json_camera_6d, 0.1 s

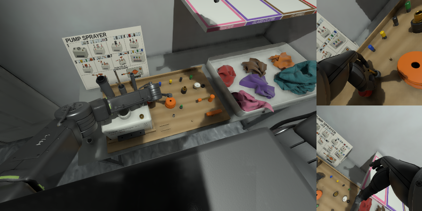R 140 -322 356, 0 48 88, -26 -85 46, 81, tips 13 -10 103, 18 89 104, 3 89 105, -11 90 102, -24 88 86. L -19 -58 752, 0 48 88, 10 87 -48, 12, tips 14 -22 90, 14 -57 91, 6 -36 62, -8 -34 55, -18 -33 50. Base. Head -15 61. Camera 682, 0 -48 -88
{"right": {"position": [0.140, -0.322, 0.356], "rotation": [-0.965, 0.229, -0.126, -0.262, -0.846, 0.464], "gripper": 0.081, "thumb": [0.013, -0.010, 0.103], "index": [0.018, 0.089, 0.104], "middle": [0.003, 0.089, 0.105], "ring": [-0.011, 0.090, 0.102], "little": [-0.024, 0.088, 0.086]}, "left": {"position": [-0.019, -0.058, 0.752], "rotation": [0.995, -0.086, 0.046, 0.098, 0.873, -0.477], "gripper": 0.012, "thumb": [0.014, -0.022, 0.090], "index": [0.014, -0.057, 0.091], "middle": [0.006, -0.036, 0.062], "ring": [-0.008, -0.034, 0.055], "little": [-0.018, -0.033, 0.050]}, "base": [0.000, 0.000, 0.000], "head": [-0.264, 1.068]}

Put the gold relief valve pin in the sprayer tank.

{"right": {"position": [0.140, -0.322, 0.356], "rotation": [-0.965, 0.230, -0.125, -0.262, -0.846, 0.465], "gripper": 0.081, "thumb": [0.013, -0.010, 0.103], "index": [0.018, 0.089, 0.104], "middle": [0.003, 0.089, 0.105], "ring": [-0.011, 0.090, 0.102], "little": [-0.024, 0.088, 0.086]}, "left": {"position": [-0.018, -0.056, 0.753], "rotation": [0.995, -0.086, 0.046, 0.097, 0.873, -0.477], "gripper": 0.013, "thumb": [0.014, -0.022, 0.090], "index": [0.015, -0.057, 0.091], "middle": [0.006, -0.037, 0.062], "ring": [-0.009, -0.034, 0.055], "little": [-0.018, -0.033, 0.049]}, "base": [0.000, 0.000, 0.000], "head": [-0.264, 1.067]}
